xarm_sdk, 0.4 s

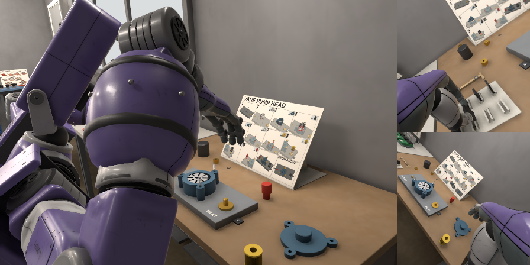R 331 -299 324, 0 -1 -100, 91 42 -1, 96, tips 16 -32 111, 21 125 112, 4 125 113, -13 126 109. L 423 464 77, 0 1 -100, -99 -13 0, 5, tips 15 -33 124, 16 -62 125, 7 -44 67, -10 -41 59. Base. Camera 104 -717 517, 44 85 -30, 87 -48 -7
right.set_servo_cartesian([330.8, -299.3, 323.9, -179.7, 0.3, 114.7])
right.set_gripper_position(850)
right.move_thumb(15.5, -32.0, 111.2)
right.move_index(21.2, 125.0, 111.8)
right.move_middle(3.6, 125.0, 112.6)
right.move_ring(-12.7, 126.0, 108.6)
left.set_servo_cartesian([423.2, 463.7, 77.4, -179.8, 0.3, -82.6])
left.set_gripper_position(42)
left.move_thumb(15.1, -33.0, 124.0)
left.move_index(15.9, -61.8, 125.1)
left.move_middle(6.6, -43.7, 66.8)
left.move_ring(-10.0, -40.9, 58.7)
base.move(0.0, 0.0, 0.0)

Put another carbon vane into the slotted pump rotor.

right.set_servo_cartesian([331.2, -299.6, 323.7, -179.7, 0.3, 114.7])
right.move_thumb(15.5, -31.9, 111.2)
right.move_index(21.2, 125.4, 111.0)
right.move_middle(3.6, 125.9, 113.0)
left.set_servo_cartesian([454.2, 377.6, 105.1, -180.2, 0.2, -71.3])
left.set_gripper_position(0)
left.move_thumb(16.9, -46.1, 120.0)
left.move_index(17.5, -49.2, 121.2)
left.move_middle(6.6, -44.2, 63.5)
left.move_ring(-9.9, -41.6, 56.3)
